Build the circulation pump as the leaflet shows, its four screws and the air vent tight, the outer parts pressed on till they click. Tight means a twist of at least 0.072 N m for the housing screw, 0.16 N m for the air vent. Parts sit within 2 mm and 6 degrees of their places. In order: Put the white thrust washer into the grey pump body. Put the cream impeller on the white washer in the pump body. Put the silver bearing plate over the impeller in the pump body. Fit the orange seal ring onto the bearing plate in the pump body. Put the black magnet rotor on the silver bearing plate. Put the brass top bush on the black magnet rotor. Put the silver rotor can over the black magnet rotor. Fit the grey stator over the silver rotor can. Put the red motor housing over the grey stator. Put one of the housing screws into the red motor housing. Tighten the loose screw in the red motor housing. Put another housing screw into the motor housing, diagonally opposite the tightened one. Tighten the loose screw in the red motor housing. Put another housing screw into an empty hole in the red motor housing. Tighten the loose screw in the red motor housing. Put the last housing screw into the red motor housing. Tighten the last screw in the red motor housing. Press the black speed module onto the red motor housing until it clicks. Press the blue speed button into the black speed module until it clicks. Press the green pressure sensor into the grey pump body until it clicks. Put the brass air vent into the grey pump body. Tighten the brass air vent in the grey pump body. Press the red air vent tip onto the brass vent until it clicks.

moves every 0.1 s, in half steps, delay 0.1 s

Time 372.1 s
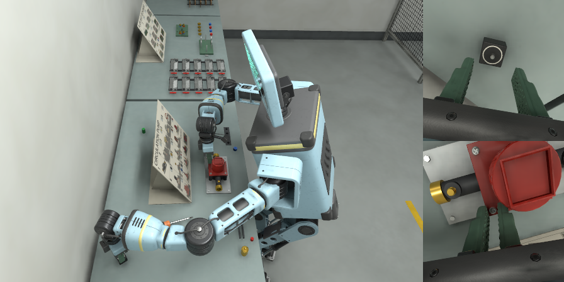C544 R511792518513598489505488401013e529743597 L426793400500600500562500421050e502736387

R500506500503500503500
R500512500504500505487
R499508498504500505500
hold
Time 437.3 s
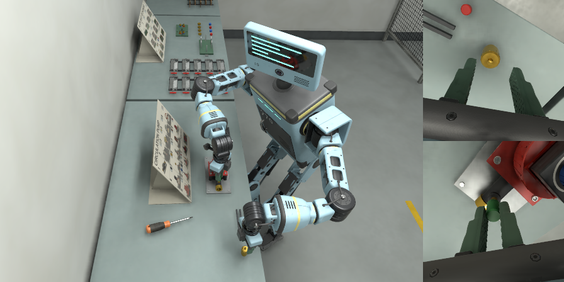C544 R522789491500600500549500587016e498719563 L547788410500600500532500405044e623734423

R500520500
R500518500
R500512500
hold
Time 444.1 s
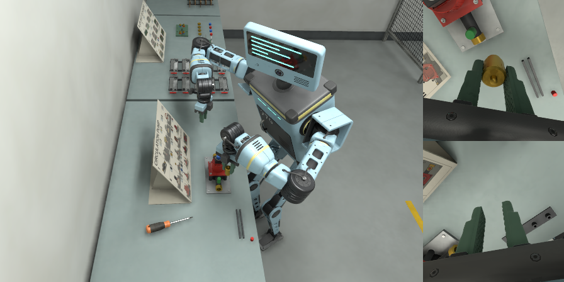C544 R500779579500600500541500591023e492719656 L529763486500600500583500444027e587725434

L475480603501478502500e431480554
L477484605501476502500e435480559
L477490605500476500500e435482566
L474494604500478500500e438486572
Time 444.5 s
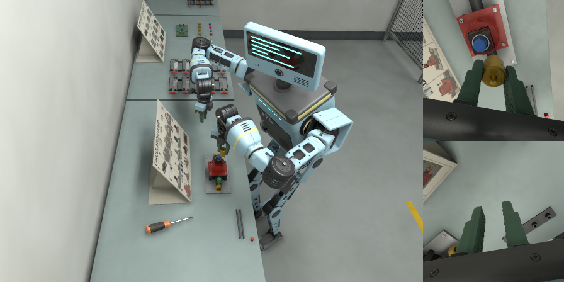C544 R500779579500600500541500591023e492719656 L524760507500600500590500457027e571721446

L477504602500478500500e445490571
L483532581500476500500
L487564556501476502500
L494584526501478502500
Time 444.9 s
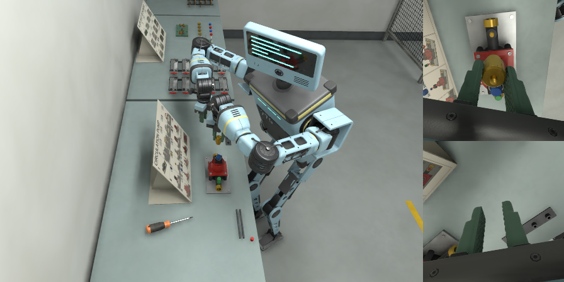C544 R500779579500600500541500591023e492719656 L519764529500600499597499476027e558719462

L497588505501482502500
L500576497500484500500
L502556499500488500500
L503530500500494500500
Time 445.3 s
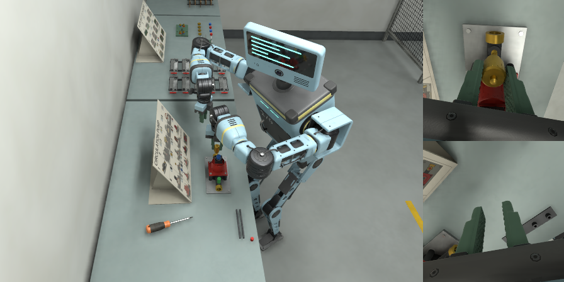C544 R500779579500600500541500591023e492719656 L519782531500600500599500490027e557729464

hold
hold
hold
L500504500
L500510500
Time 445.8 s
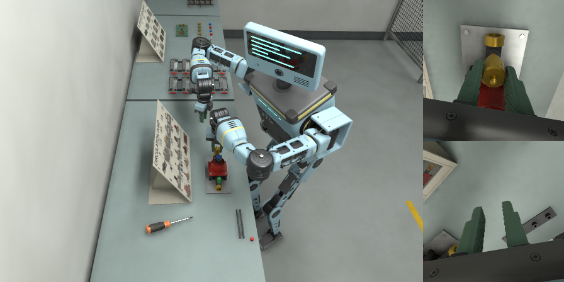C544 R500779579500600500541500591023e492719656 L519784531500600500600500491027e557731463

L500516500e502502499
L499518498
L499514498
L500512500
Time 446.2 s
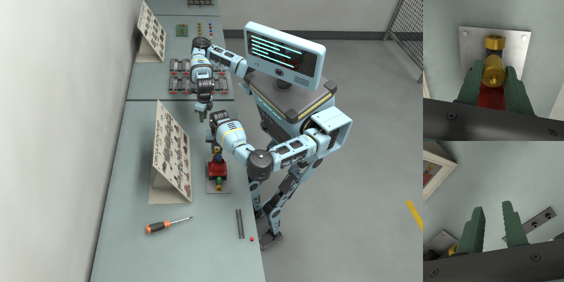C544 R500779579500600500541500591023e492719656 L519788531500600500600500491027e557732463

hold
hold
L498502501500500500504
L500500500500508500500
L500500500500546500500
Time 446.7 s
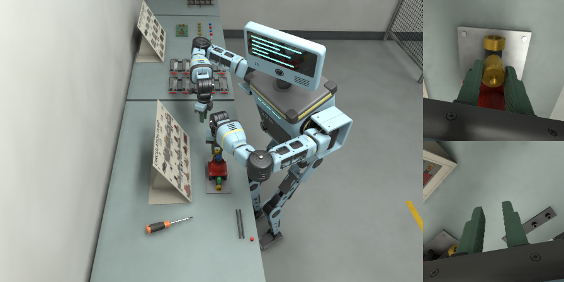C544 R500779579500600500541500591023e492719656 L519789531500600500600500491027e557733463

L500500500500590500500
L498500501501608502500e500494500
L500500500501610502500
L500500500500612500500
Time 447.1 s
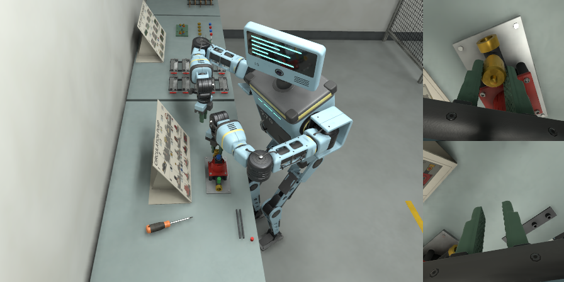C544 R500779579500600500541500591023e492719656 L519789531500600500585500448027e557733463

L500500500501612502500e500496500
L500500500501612502500
L500500500500612500500
L500500500500610500500e500496500
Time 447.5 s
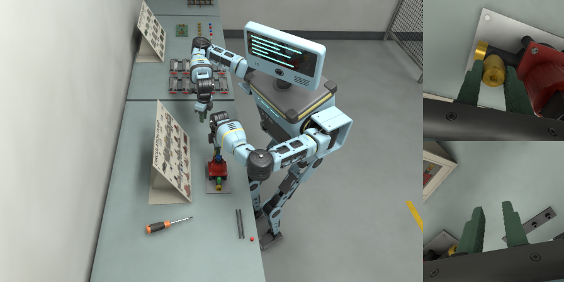C544 R500779579500600500541500591023e492718656 L519789531500600500506500400027e557732463

L500500500500610500500
L500500500500612500500
L500500500500612500500e498494501
L499500498500612500500
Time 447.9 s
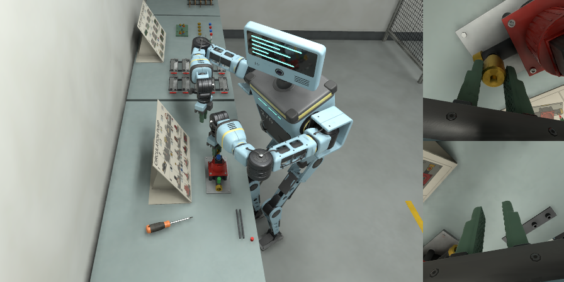C544 R500779579500600500541500591023e492718656 L519789531500600500430500429027e557732463

L499500498500612500500
L499500498500612500500
L499500498500612500500e500494500
L499500498500612500500
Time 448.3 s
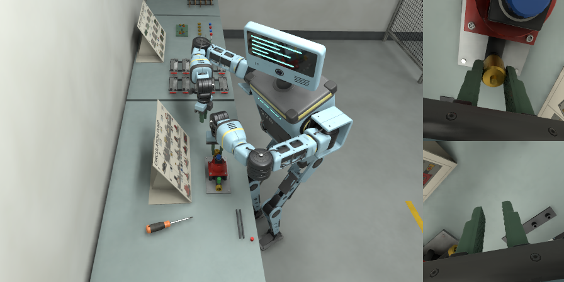C544 R500779579500600500541500591023e492719656 L519789531500600500400500506027e557731463

L499500498500612500500
L499500498500612500500e500496500
L499500498500610500500
L499500498500610500500
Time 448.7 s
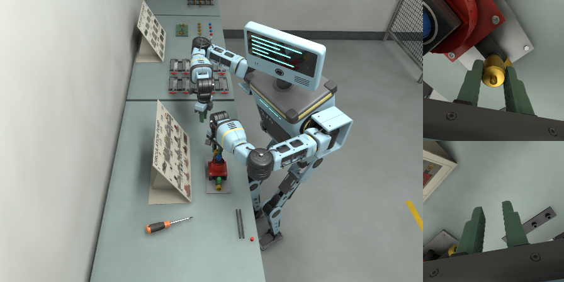C544 R500779579500600500541500591023e492718656 L519789531500600500439500580027e557730463

L497500500500612500500e500496500
L497500500500612500500
L497500500500612500500
L497500500500612500500e500496500
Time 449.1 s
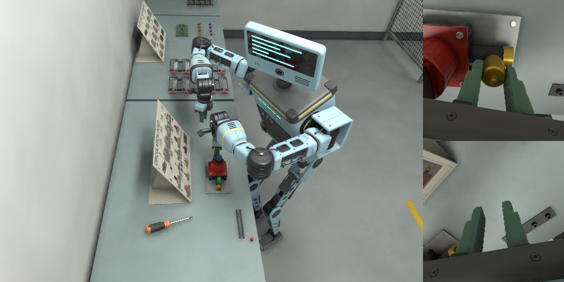C544 R500779579500600500541500591023e492718656 L519789531500600500520500598027e557730463

L497500500500604500500
L497500500500564500500
L497500500500524500510
L498500501500504500508
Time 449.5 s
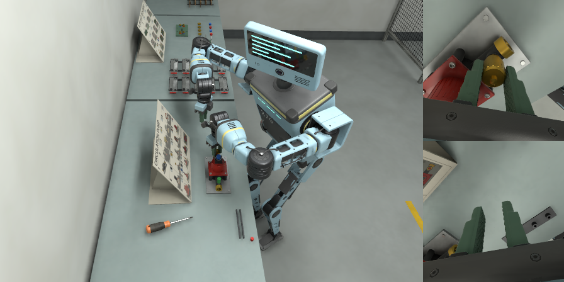C544 R500779579500600500541500591023e492718656 L519789531500600500578500562027e557730463

hold
hold
L500500500500492500500
L500500500500452500500
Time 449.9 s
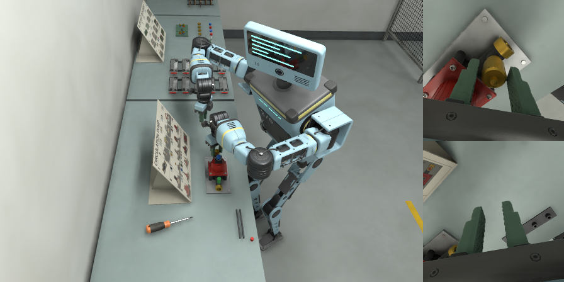C544 R500779579500600500541500591023e492718656 L519789531500600500579500561037e557730464

L500500500500410500500e498498501
L500500500500390500500
L500500500500386500500
L502500499500386500500e502500499
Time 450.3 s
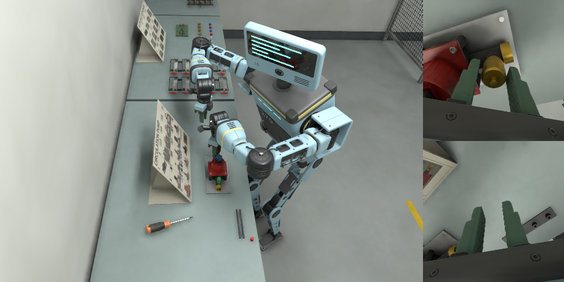C544 R500779579500600500541500591023e492719656 L519789531500600500534500594035e557730464

L502500499500386500500
L500500500500386500500
L500502500500386500500e498500501
L500500500500384500500
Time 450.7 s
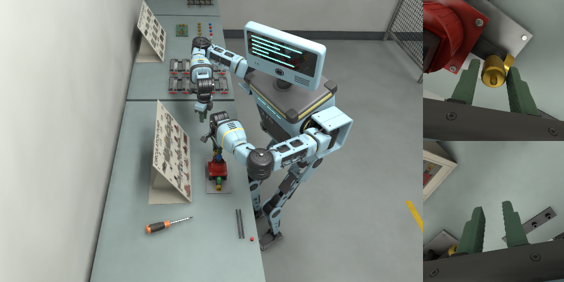C544 R500779579500600500541500591023e492718656 L519789531500600500450500586035e557731463

L500500500500382500500
L500500500500382500500e500500500
L500500500500384500500
L500500500502384499500
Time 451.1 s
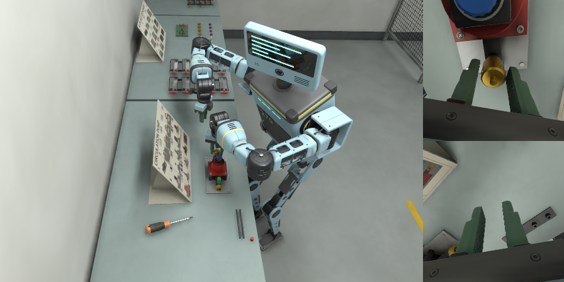C544 R500779579500600500541500591023e492719656 L519789531500600500401500515035e557731463

L500500500502382499500e500502500
L500500500499382498500
L500500500499384498500
L500500500500384500500e500502500
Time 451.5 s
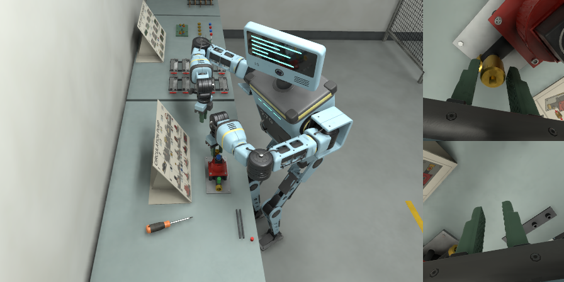C544 R500779579500600500541500591023e492719656 L519789531500600500426500433035e557731463

L500500500500382500500
L500500500500384500500
L500500500500388500500e500502500
L500500500500388500500
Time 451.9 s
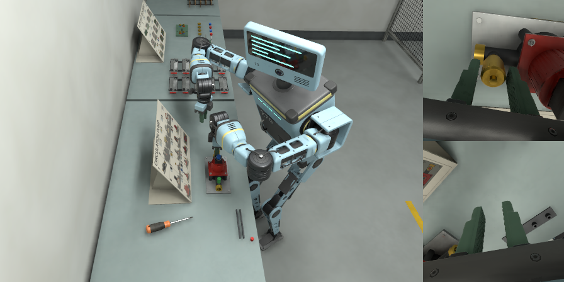C544 R500779579500600500541500591023e492719656 L519789531500600500506500400035e557732463

L500500500500384500500
L500502500500382500500e500504500
L500500500500382500500
L500498500500384500500
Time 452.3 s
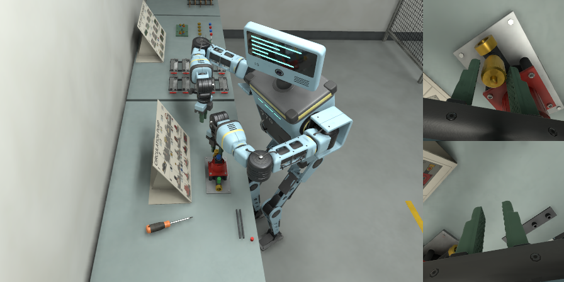C544 R500779579500600500541500591023e492719656 L519789531500600500580500440035e557733463

L500500500500386500500e500502500
L500500500500418500500
L500500500500466500500
hold
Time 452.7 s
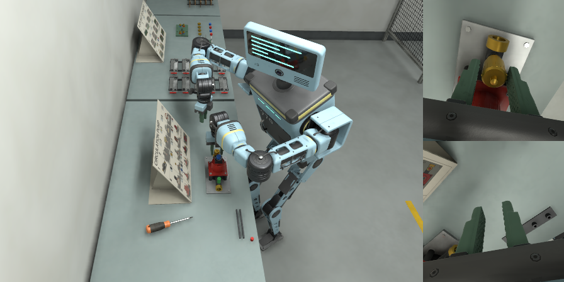C544 R500779579500600500541500591023e492719656 L519789531500600500599500514035e557734463

hold
L500500500500500500494
hold
L500500500500500500494
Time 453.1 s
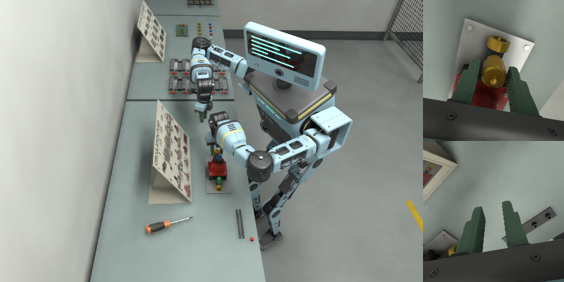C544 R500779579500600500541500591023e492719656 L519789531500600500598500517029e557734463

hold
hold
hold
L500500500500514500494
L500500500500556500500
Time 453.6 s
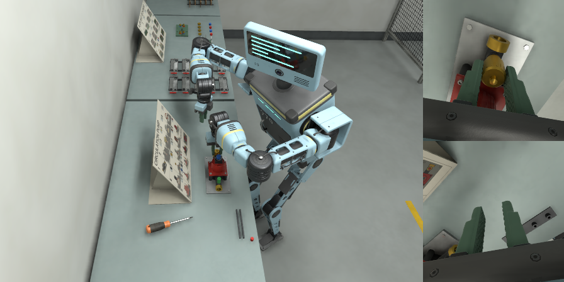C544 R500779579500600500541500591023e492719656 L519789531500600500598500517027e557734463

L500500500500596500500
L500500500500610500500e500492500
L500500500500610500500
L500500500500612500500
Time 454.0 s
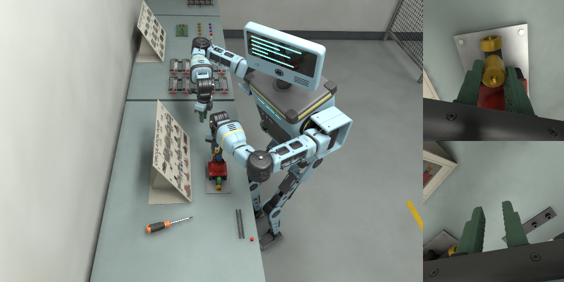C544 R500779579500600500541500591023e492719656 L519789531500600500591500458027e557733463

L500500500500612500500e500494500
L500500500500610500500
L500500500500612500500
L500500500500612500500
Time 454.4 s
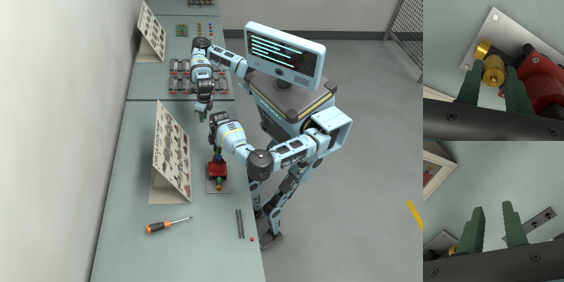C544 R500779579500600500541500591023e492718656 L519789531500600500528500404027e557732463

L500500500500612500500e498494501
L500500500502612499500
L500500500502610499500
L500500500500612500500e500494500
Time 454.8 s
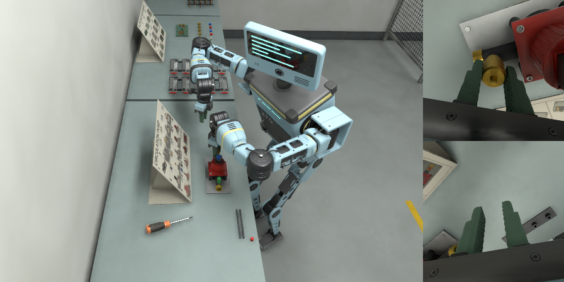C544 R500779579500600500541500591023e492719656 L519789531500600500447500415027e557732463

L500500500500612500500
L499500498500612500500
L499500498500612500500e500496500
L499500498500610500500
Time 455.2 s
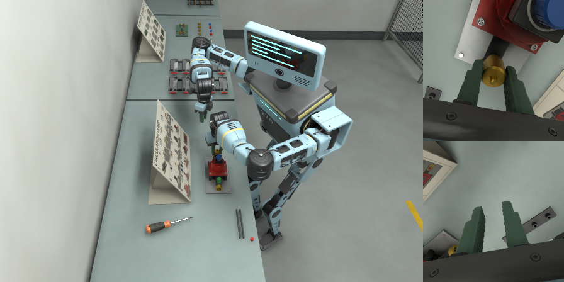C544 R500779579500600500541500591023e492718656 L519789531500600500401500484027e557731463

L499500498500610500500
L499500498500612500500e500496500
L499500498500612500500
L499500498500612500500
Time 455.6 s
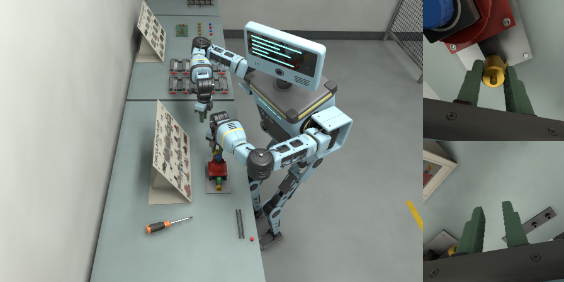C544 R500779579500600500541500591023e492718656 L519789531500600500417500555027e557730463

L499500498500610500500
L497500500500610500500e498494501
L497500500500612500500
L497500500500612500500
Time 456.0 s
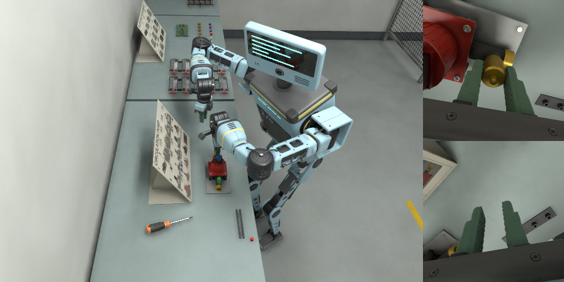C544 R500779579500600500541500591023e492718656 L519789531500600500497500600027e557730463

L497500500500612500500e500496500
L497500500500606500500
L497500500500570500500
L497500500500526500510
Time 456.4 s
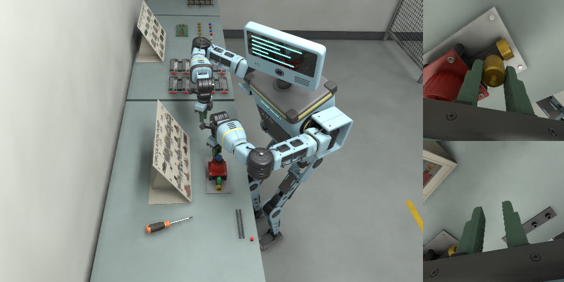C544 R500779579500600500541500591023e492719656 L519789531500600500572500569027e557730463

L498500501500504500508
hold
hold
L502500499500494500500
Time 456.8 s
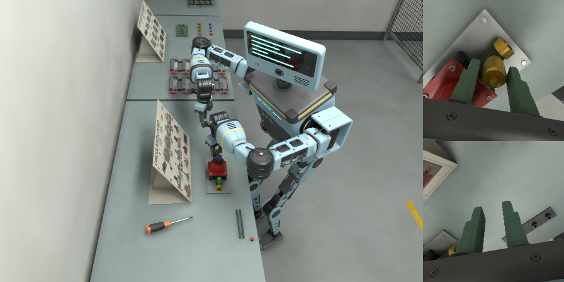C544 R500779579500600500541500591023e492719656 L519789531500600500580500560035e557730463

L500500500500458500500
L500500500500414500500e500498500
L500500500500390500500
L500500500500384500500
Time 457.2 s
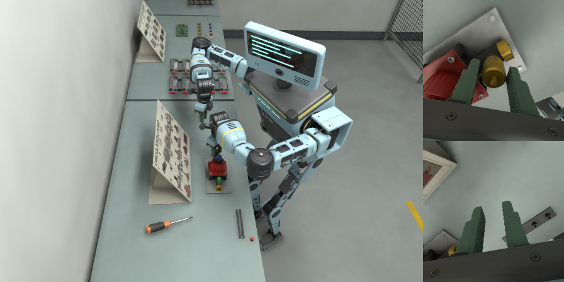C544 R500779579500600500541500591023e492719656 L519789531500600500556500583035e557730463

L500502500500384500500e500500500
L500500500500384500500
L500498500500384500500
L500500500500386500500e500500500
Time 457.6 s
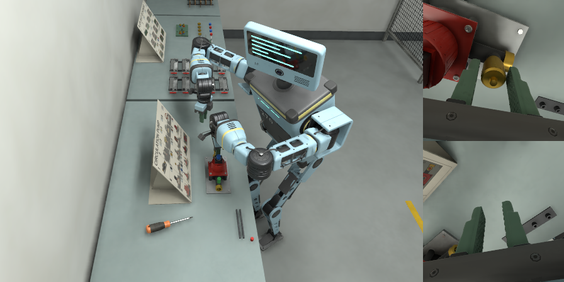C544 R500779579500600500541500591023e492718656 L519789531500600500471500596035e557730463

L500500500500386500500
L500500500500384500500
L500500500500384500500e500500500
L500500500500384500500
